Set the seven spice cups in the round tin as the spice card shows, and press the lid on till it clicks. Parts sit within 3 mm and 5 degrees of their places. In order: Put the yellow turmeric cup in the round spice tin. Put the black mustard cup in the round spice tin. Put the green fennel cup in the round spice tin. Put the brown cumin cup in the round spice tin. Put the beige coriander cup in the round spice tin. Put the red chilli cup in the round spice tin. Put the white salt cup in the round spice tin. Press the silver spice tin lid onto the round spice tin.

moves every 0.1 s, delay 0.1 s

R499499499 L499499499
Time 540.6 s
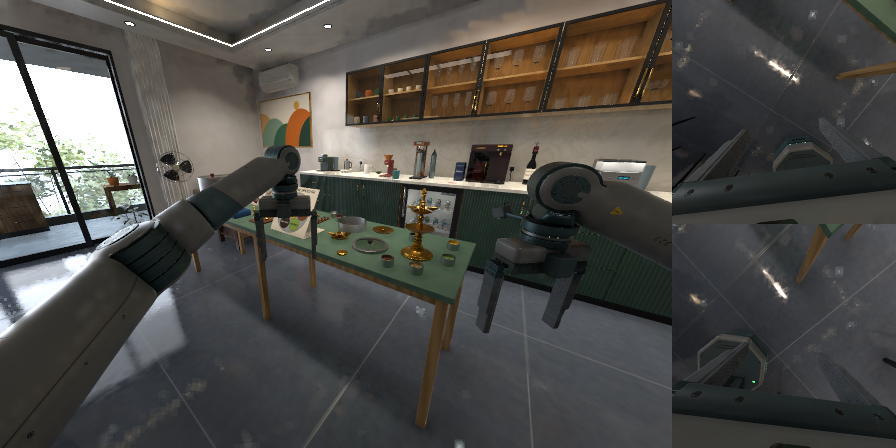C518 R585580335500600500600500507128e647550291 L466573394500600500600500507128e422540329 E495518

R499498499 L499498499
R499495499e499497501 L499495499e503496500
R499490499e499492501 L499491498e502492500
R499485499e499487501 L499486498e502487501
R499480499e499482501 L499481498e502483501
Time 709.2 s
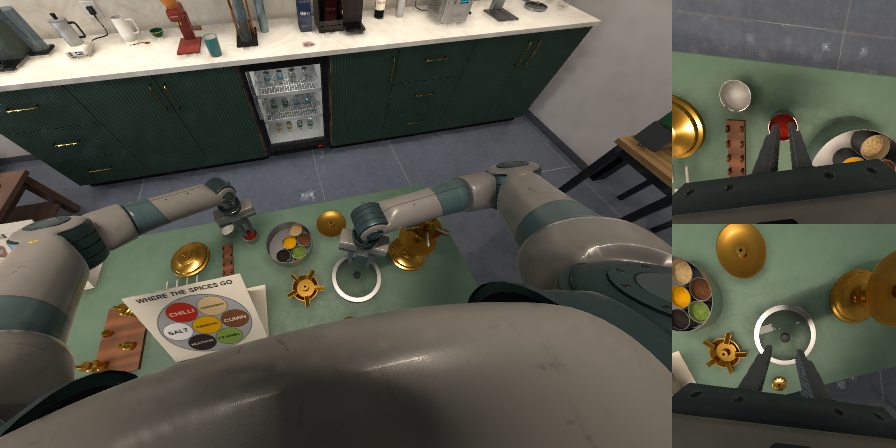C560 R518675315500600500598500478044e600599332 L410702358500600500589500546016e371595294 E488560

L500501499
L500503499
L500507498
L500510498
L500511498
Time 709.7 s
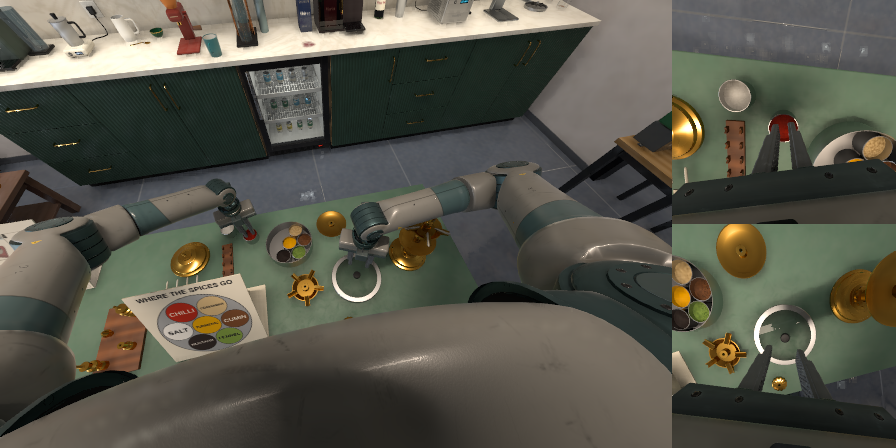C560 R518675315500600500598500478044e600599332 L410705357500600500589500546016e372596293 E488560

L500510499
L500508500
L500505499501500500517
L501503499
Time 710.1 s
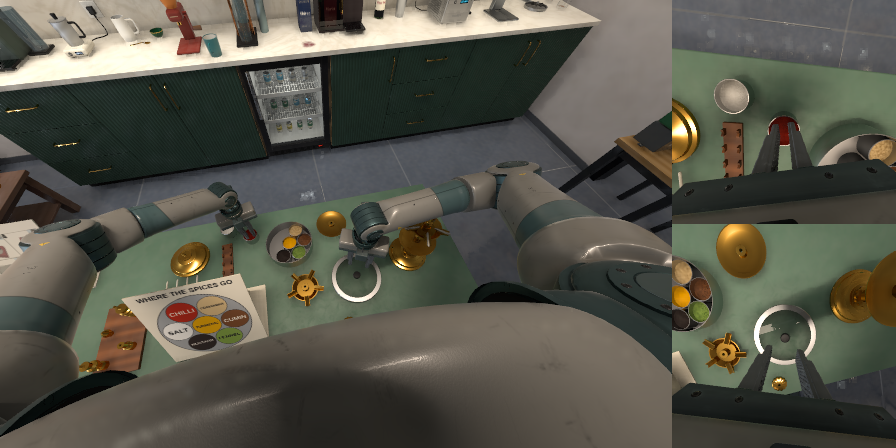C560 R518675315500600500598500478044e600599332 L410707358500600500589500546016e373597293 E488560

hold
hold
hold
hold
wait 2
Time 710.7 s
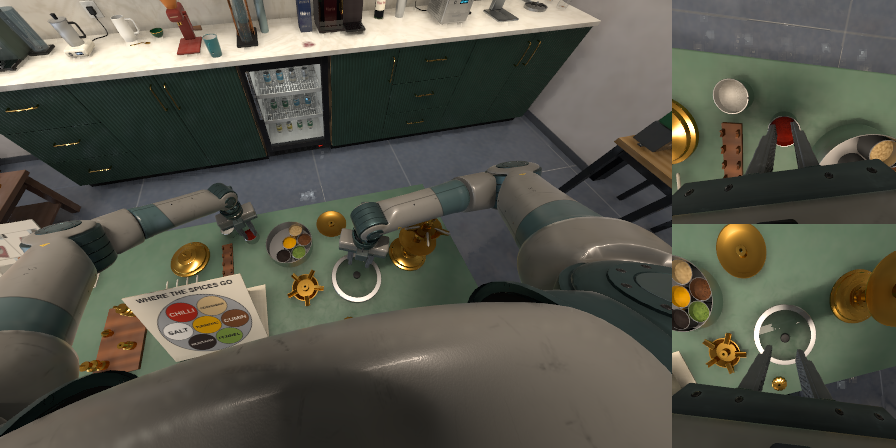C560 R517675315500600500598500478044e600599332 L410708358501600500589499546027e373598293 E488560

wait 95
L500498498
L500495498
L500489497
L500483498e495489503
L501476499
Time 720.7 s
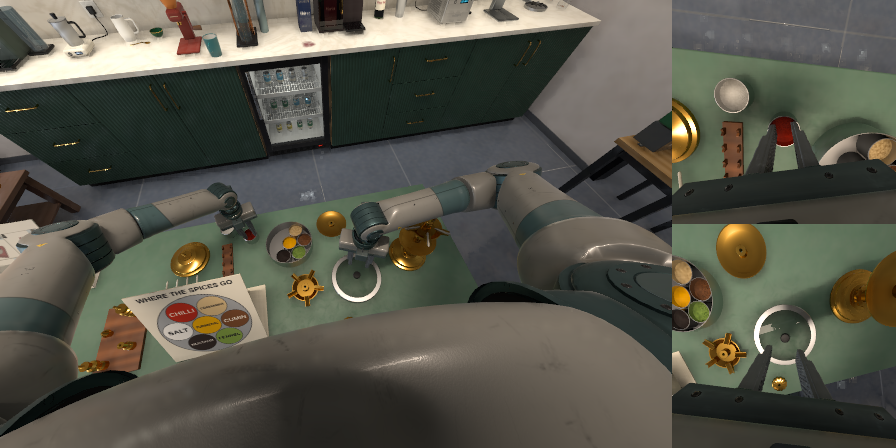C560 R518675315500600499598500478044e600599332 L410706357500600500589499546027e372597293 E488560

L502470499
L507464500
L513460501
L524460502
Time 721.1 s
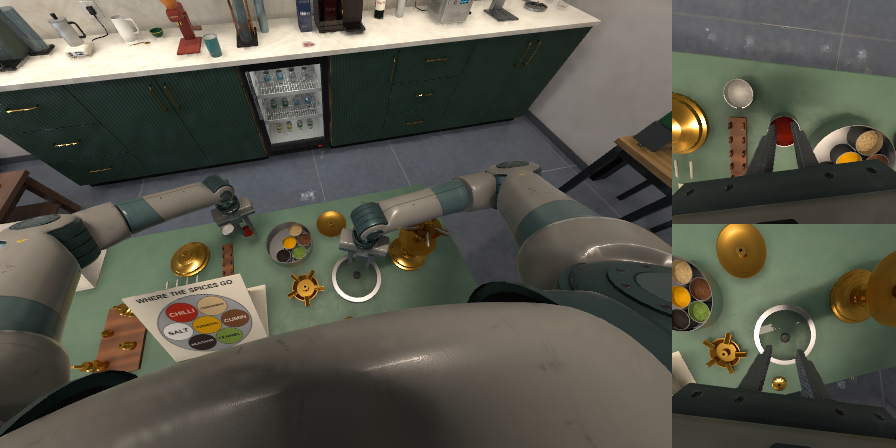C560 R518675315500600500598500478044e600599332 L411697357500600501589499546027e369592293 E488560

L533464502
L541474501
L544484501e520498521
L543494500
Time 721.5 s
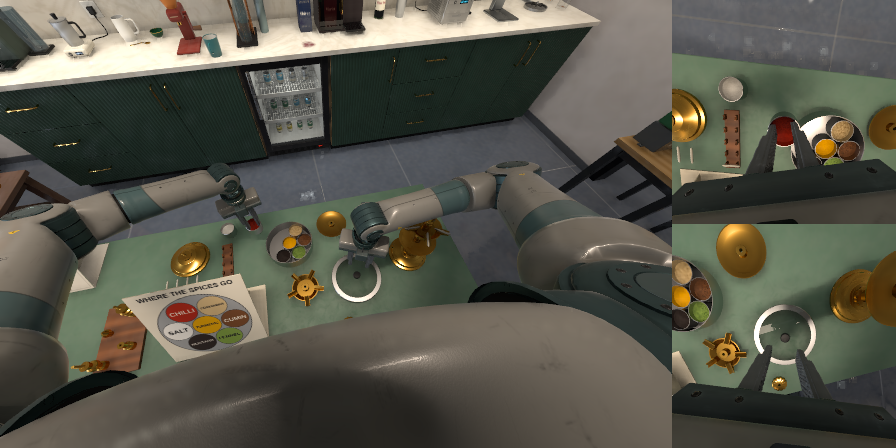C560 R518675315500600500598500478044e600599332 L423686358500600501589499546027e371588297 E488560

L541499501
L536504501
L531507501
L525511500
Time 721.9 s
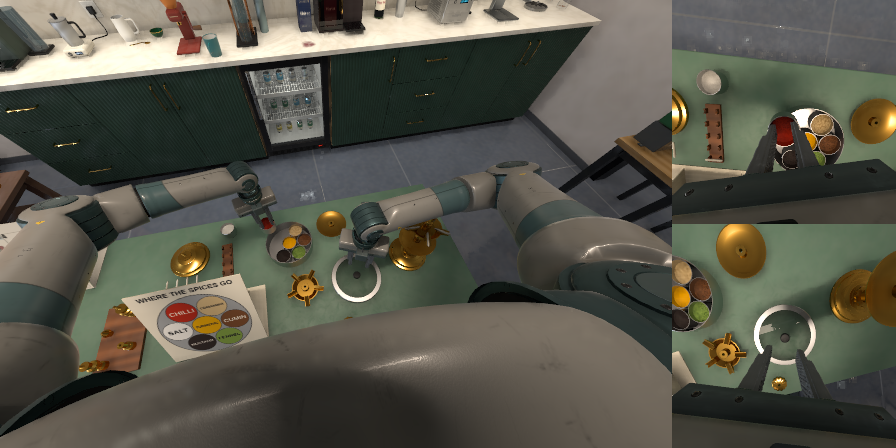C560 R517675315500600500598500478044e600599332 L435687359500600500589500546027e378590302 E488560

L520514500
L513515499500500500500
L508514499
L504510499
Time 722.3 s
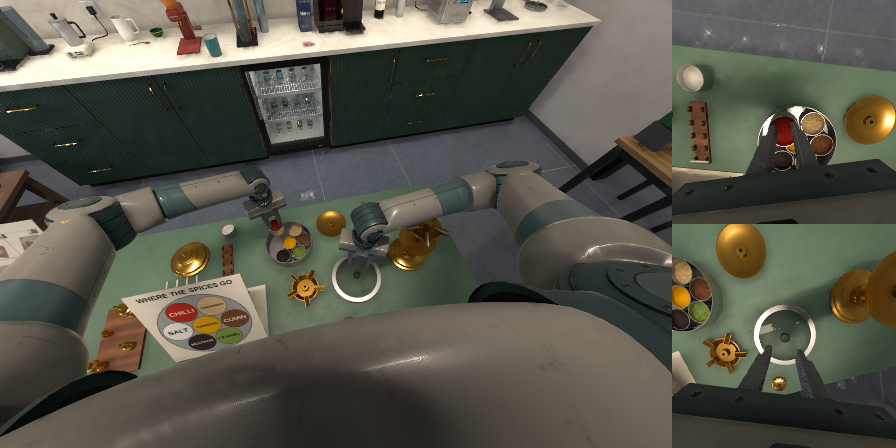C560 R517675315500600500598500478044e599599332 L440692359500600500589500546027e382594304 E488560

L503507500
hold
hold
hold
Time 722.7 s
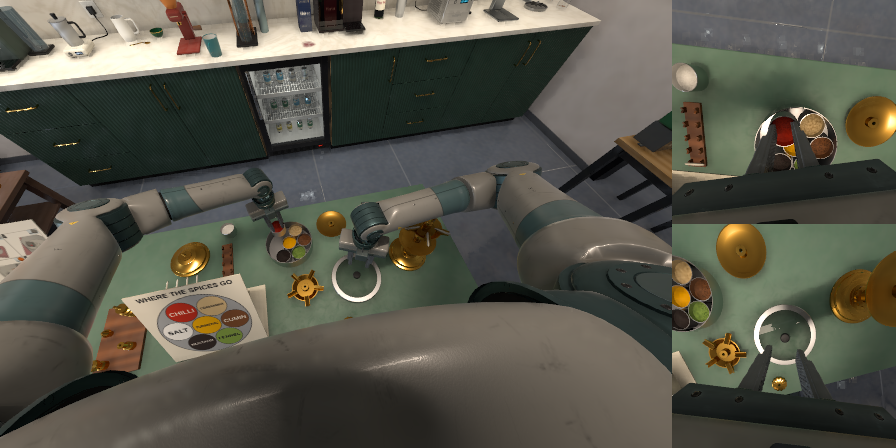C560 R517675315500600500598500478044e600599332 L441694359500600500589500546027e384595304 E488560

hold
hold
L500499498
hold
hold
L500499499
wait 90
L501500499
L502501499
L502504499
L502507499
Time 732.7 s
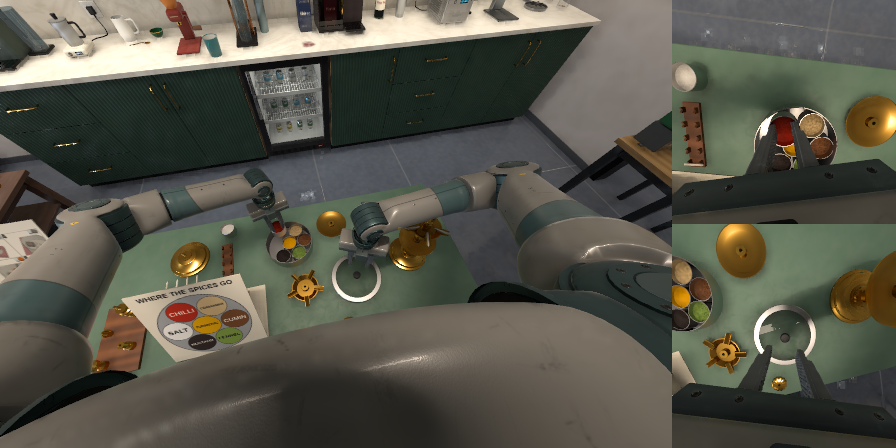C560 R517675315500600500598500478044e600599332 L441694359500600500589500546027e384595304 E488560

L501511499
L500514499
L500516499e508507501
L500517499e509507501
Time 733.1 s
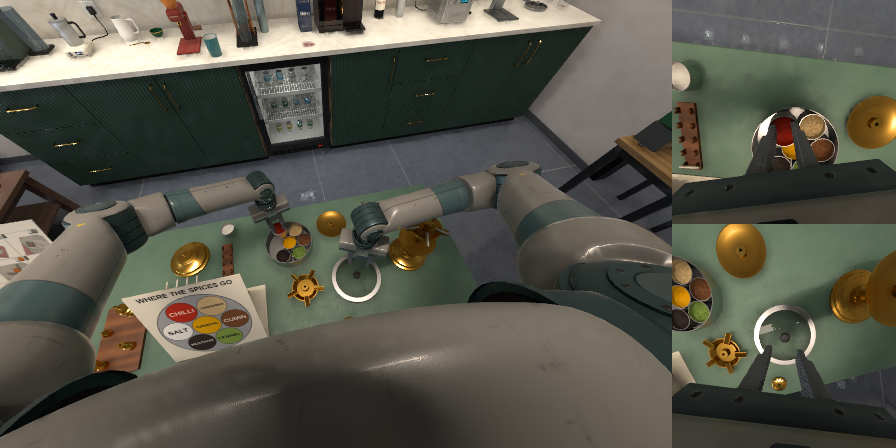C560 R517675315500600500598500478044e600599332 L442698359500600500589500546027e385597304 E488560

L501517499
L501516499
L500513498
L500511499
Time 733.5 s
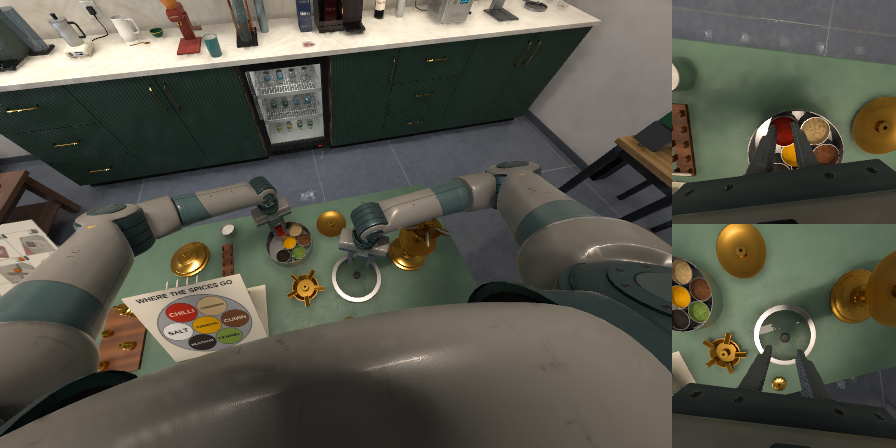C560 R517675315500600500598500478044e600599332 L442704359500600500589500546027e388600304 E488560

L500507499
L500505499
hold
hold
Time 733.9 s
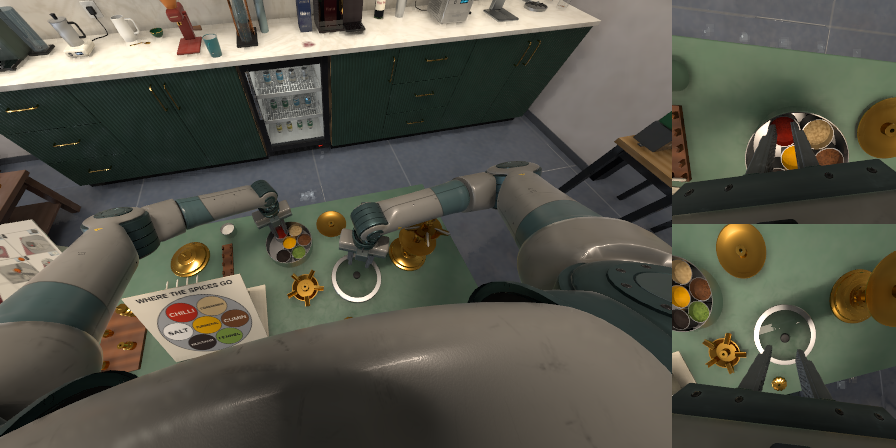C560 R517675315500600500598500478044e600599332 L442707359500600500589500546027e389601303 E488560

hold
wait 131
L499500499500500500490
hold
hold
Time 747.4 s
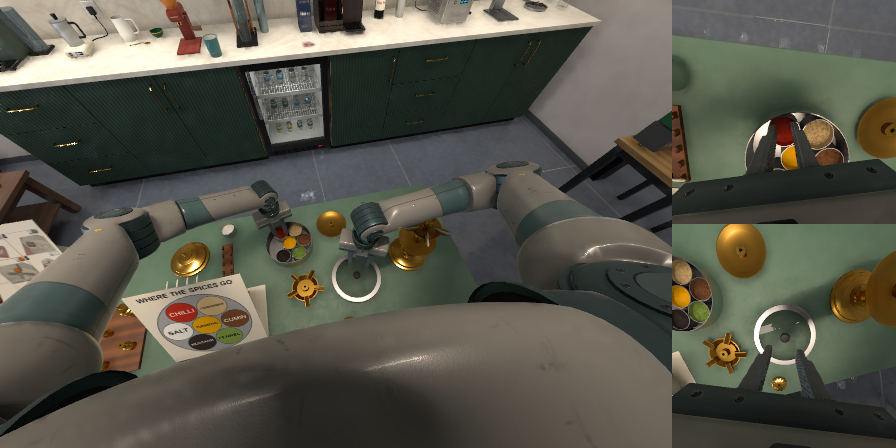C560 R517675315500600500598500478044e599599332 L442707359500600500589500546027e389602303 E488560

hold
hold
hold
L501497499
L501494499
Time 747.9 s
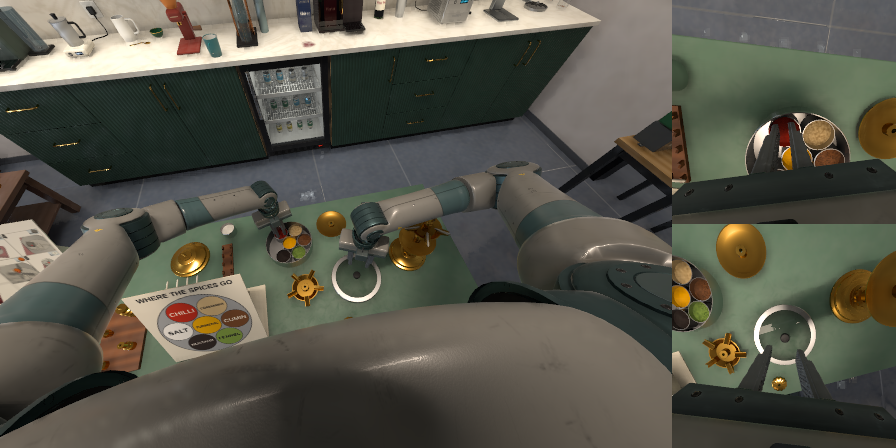C560 R517675315500600500598500478044e600599332 L442707359500600500589500546017e389602303 E488560

L500490499
L499485500
L499479500
L499472500
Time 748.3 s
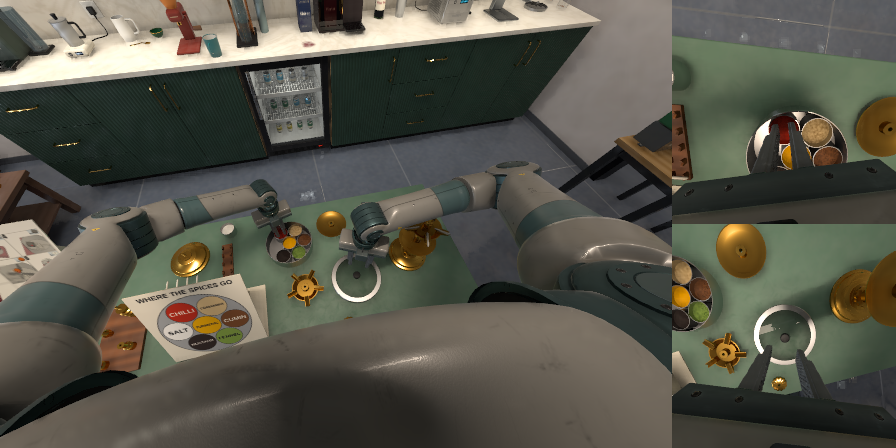C560 R517675315500600500598500478044e599599332 L442705359500600500589500546017e388601303 E488560

L500470499
L501471498e492484505
L501477498
L501483498
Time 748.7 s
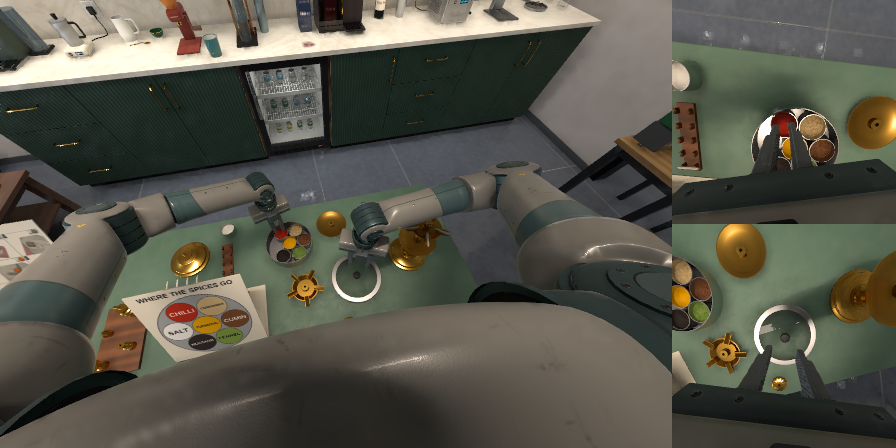C560 R517675315500600500598500478044e600599332 L442696359500600500589500546017e385596304 E488560

L501489498
hold
hold
hold
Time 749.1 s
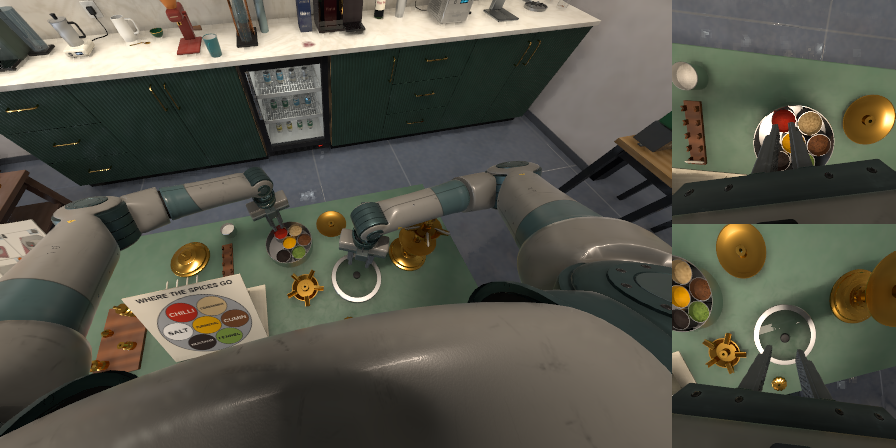C560 R517675315500600500598500478044e600599332 L442692359500600500589500546017e383594304 E488560

hold
L497499499
L492500500
L484500502
L477500504
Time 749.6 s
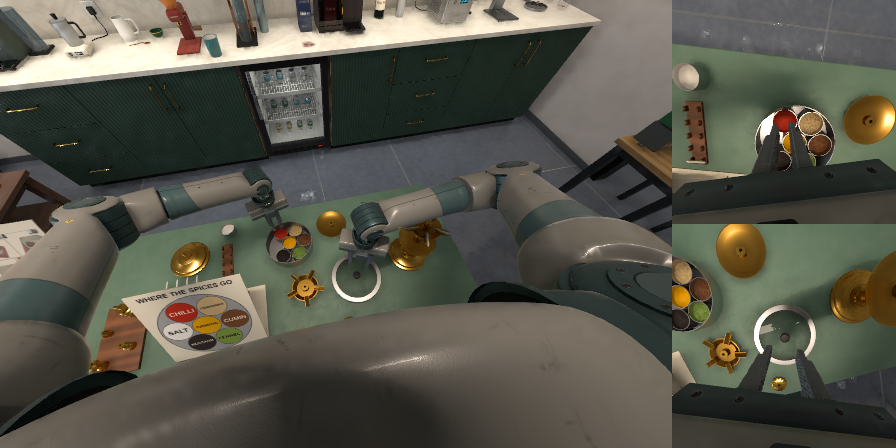C560 R517675315500600500598500478044e599599332 L441692359500600500589500546017e383593304 E488560

L468499504
L461498503
L454499503
L449500504e480492488
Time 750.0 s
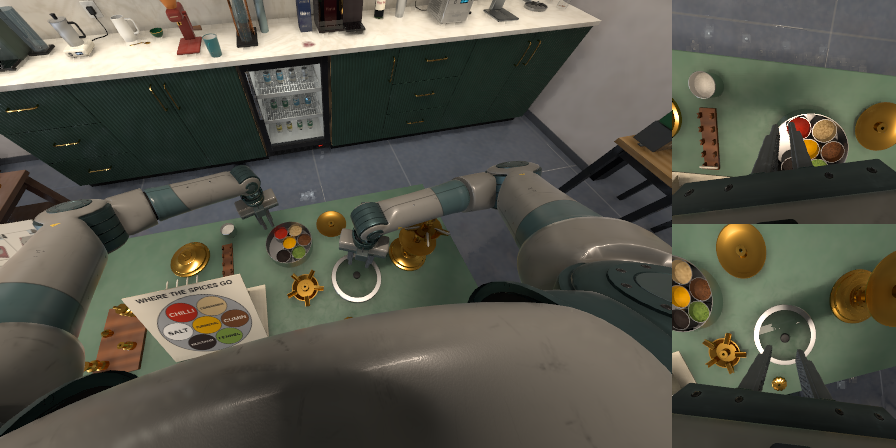C560 R517675315500600500598500478044e600599332 L429692360500600500589500546017e377592301 E488560

L444501505e480491488
L441501505
L443502505
L446503505
